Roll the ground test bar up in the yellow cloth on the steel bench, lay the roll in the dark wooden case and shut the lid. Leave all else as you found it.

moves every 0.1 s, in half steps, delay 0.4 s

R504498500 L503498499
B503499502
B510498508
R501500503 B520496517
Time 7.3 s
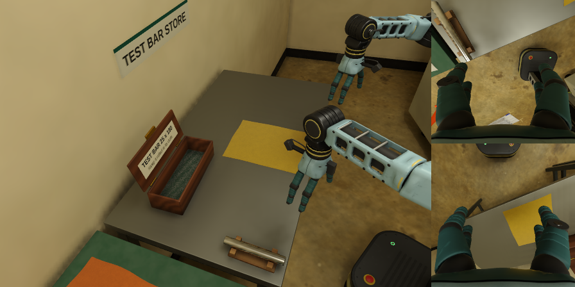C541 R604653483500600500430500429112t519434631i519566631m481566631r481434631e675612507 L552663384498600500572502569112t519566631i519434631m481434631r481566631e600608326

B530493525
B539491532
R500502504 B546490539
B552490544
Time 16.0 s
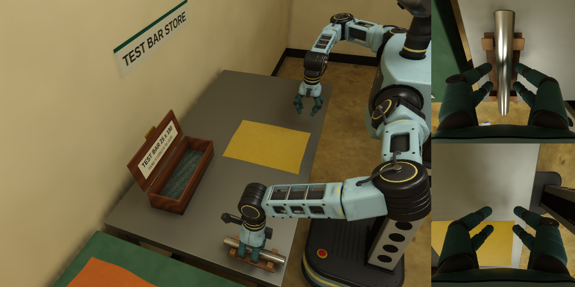C541 R584695519500600500593500462034t519475631i519525631m481525631r481474631e626633581 L514704365498600499543502590034t519525631i519475631m481475631r481526631e582621347

Lt500501500i500504500m500504500r500496500
Li500504500m500504500r500501500
Lt500499500i500501500m500501500r500499500
Lt500488496i500515494m500515494r500483494
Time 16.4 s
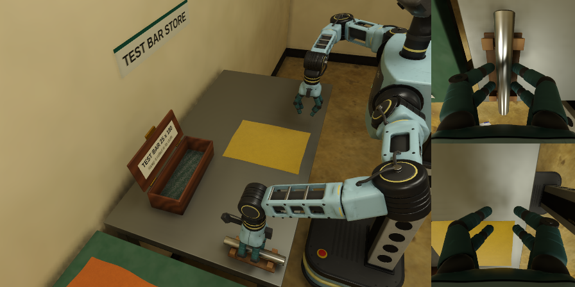C541 R584695519500600500593500462034t519475631i519525631m481525631r481474631e626633581 L514704365498600499543502590025t519521631i519479631m481479631r481521631e582621347

Lt500478491i500529485m500528485r500469485
Lt500474487i500537477m500537477r500461477
hold
Lr500463478
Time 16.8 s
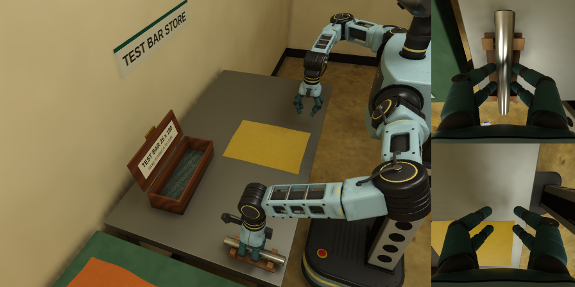C541 R584695519500600500593500462034t519475631i519525631m481525631r481474631e626633581 L514704365498600499543502590022t519520631i519482631m481482631r481521631e582621347

hold
L502492502
L502474504500498500500
L504450512500496500500
L514430539500484500500
L525420573500470500500
L538434609500456500500
L547456630500446500500
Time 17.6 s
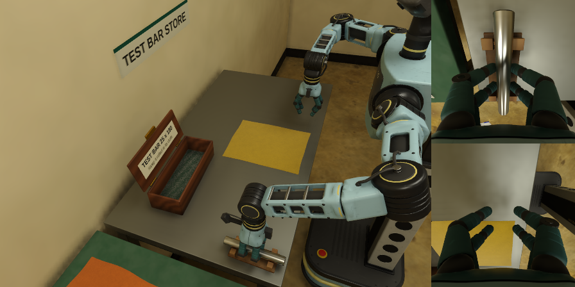C541 R583695519500600500593500462034t519475631i519525631m481525631r481474631e626633581 L514704365499600499543502590018t519518630i519484630m481484630r481518630e582620347

L552476646500442500500
L554488652502440500500
L550494656502440500500
L548496658502440500500
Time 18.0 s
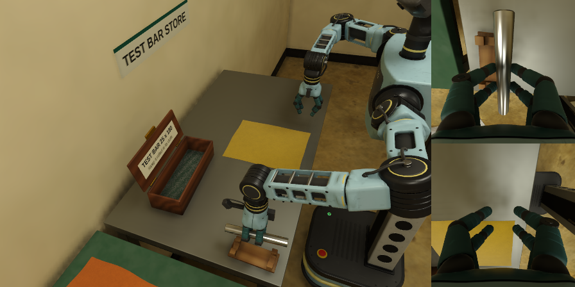C541 R584695519500600500593500462034t519475631i519525631m481525631r481474631e626633581 L517694374499600499530502595018t519518630i519483630m481484630r481518630e584617347

L548496658500438500500
L550494658500438500500e422622563
L552498660500438502500
L554502662502440502500
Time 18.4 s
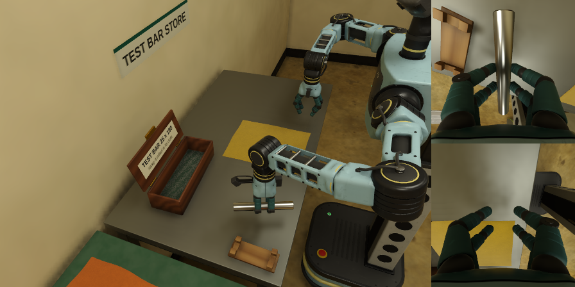C541 R583695519500600500593500462034t519475631i519525631m481525631r481474631e626633581 L526692397499600498499502600018t519518630i519483630m481484630r481518630e579623348

L556504662502440502500
L558504660502440500500e427576627
L558502660502440500500e425538631
L558498658502440500500e425502633
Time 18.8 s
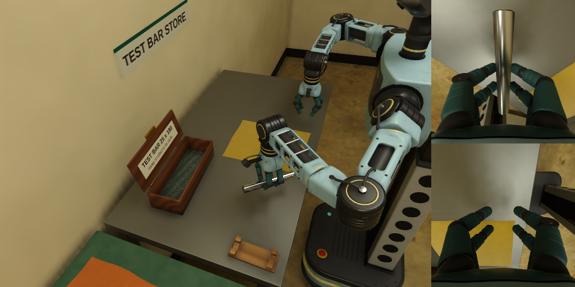C541 R583695519500600501593500462034t519475631i519525631m481525631r481474631e626633581 L534692422500600497466502594018t519518630i519483630m481484630r481518630e568642357

L556496658500440500500e429484639
L552498654500440500500e442478642
L550514640500444500500
L545530620502450500500
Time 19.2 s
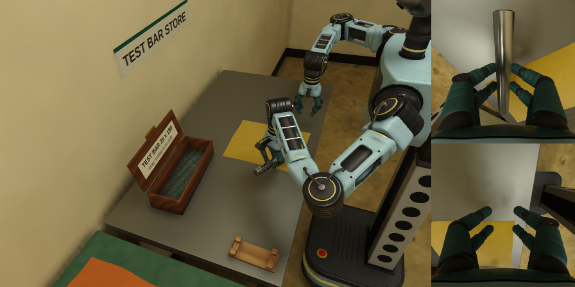C541 R583695519500600501593500462034t519475631i519525631m481525631r481474631e626633581 L543694448500600498437502578018t519518630i519483630m481484630r481518630e556656376

L533550585502466500500
L520560549
L511558522
L504548504
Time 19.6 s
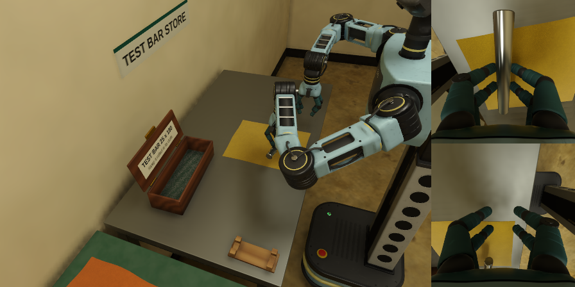C541 R584695519500600500593500462034t519475631i519525631m481525631r481474631e626633581 L551695474501600497416502554018t519518630i519483630m481484630r481518630e546654399

L500528498
hold
hold
hold
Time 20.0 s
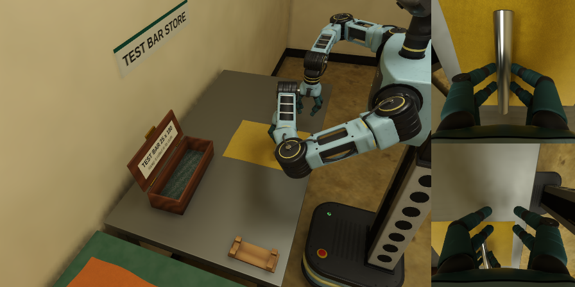C541 R584695519500600500593500462034t519475631i519525631m481525631r481474631e626633581 L555704485501600497409502541018t519518630i519483630m481484630r481518630e547658409

L502496498
hold
hold
hold
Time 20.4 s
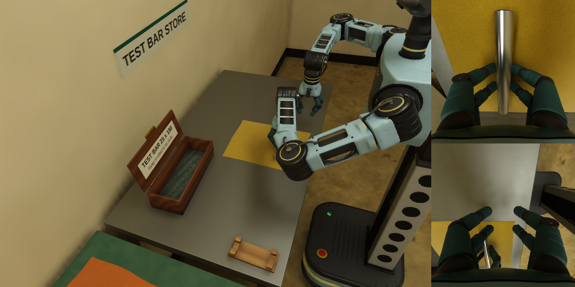C541 R584695519500600500593500462034t519475631i519525631m481525631r481474631e626633581 L555708485501600498409502541018t519518630i519483630m481484630r481518630e548659409

hold
L502496498
Lt500477489r500463477
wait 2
L502498498t500488495i500520491m500520491r500480491
Lt500499500i500499500m500499500r500500501
Lt500502500i500498500m500498500r500502500
Lt500504500i500496500m500496500r500504500
Lt500504500i500497500m500497500
Lr500503500
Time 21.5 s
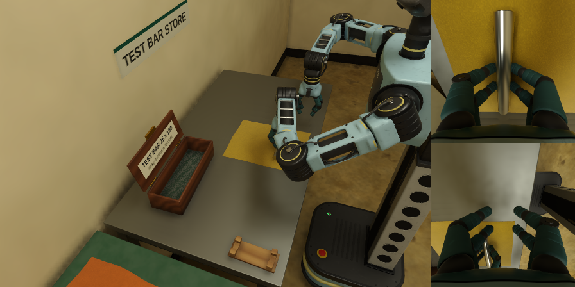C541 R584695519500600500593500462034t519475631i519525631m481525631r481474631e626633581 L555708485502600498409502541018t519518630i519483630m481484630r481518630e548660408

Li500497500m500496500r500503500
Lt500502500i500497500
L500488498t500502501i500497500m500497500r500502500
L498464496
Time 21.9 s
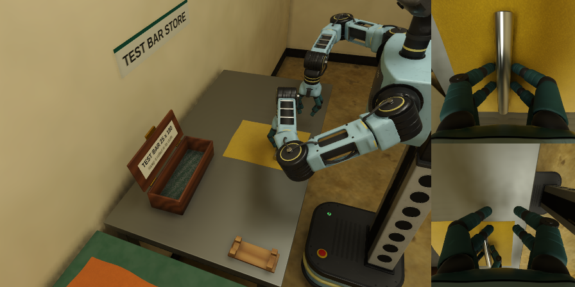C541 R584695519500600500593500462034t519475631i519525631m481525631r481474631e626633581 L555708485501600498409502541026t519522630i519479631m481480630r481522631e548659408

R498504488 L503452482
R491512466 L510452456i500499500
R482524443 L521466425
R477532419 L526480401
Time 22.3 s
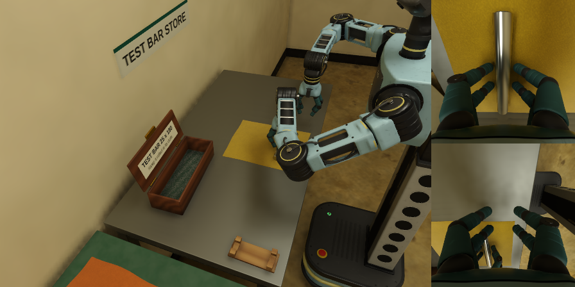C541 R584695519500600500593500462034t519475631i519525631m481525631r481474631e626633581 L555708485501600498409502541032t519524630i519476631m481476630r481524631e548659408

R472540407e418522441 L532494391500500500500m500499500
R472548405 L534506391
R477552419 L528524409
R484556441 L522544439
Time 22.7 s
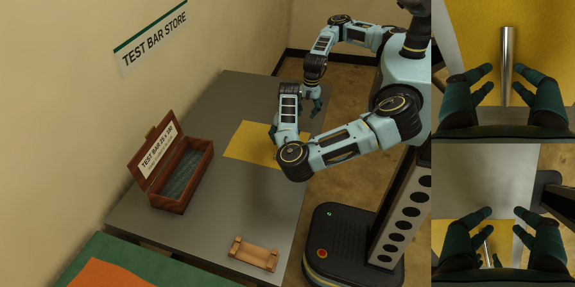C541 R582697516500600500593500462034t519475631i519525631m481525631r481474631e622634579 L556701480501600499409501541034t519525631i519475631m481475630r481525631e547657404

R491552462 L513554467
R497544482 L506550488
R500530492 L502536498
R502516498
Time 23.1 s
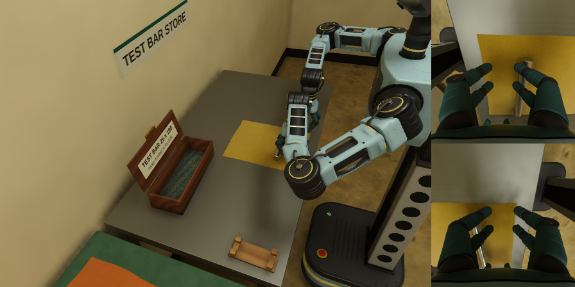C541 R578704501501600501593500462034t519475631i519525631m481525631r481474631e609638569 L560701463500600500409501541034t519525631i519475631m481475631r481525631e550656387

hold
Ri500501500 Lt500501500
Rm500501500 Li500499501m500500501
Ri500502500
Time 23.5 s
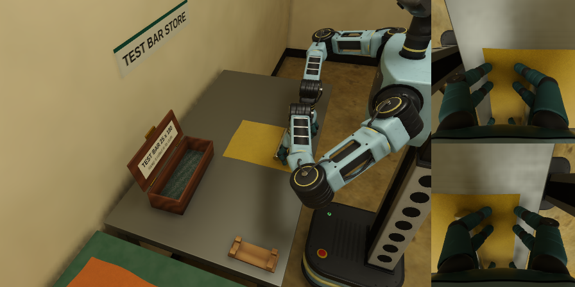C541 R576712497500600501593500462034t519475631i519525631m481525631r481474631e606643564 L561709459501600499409502541034t519525631i519475631m481475631r481525631e553657383

Lm500499501
Rt500505500i500496500m500495500r500505500 Lt500496501i500504501m500504501r500496501
L500504500t500496500
R502504500 Lt500495500i500505500m500505500r500495500
Rt500505500i500496500m500495500r500505500 L500502500t500495500i500505500m500505500r500494500
R502502502i500496500m500495500r500505500 Lt500495500i500505500m500505500r500494500
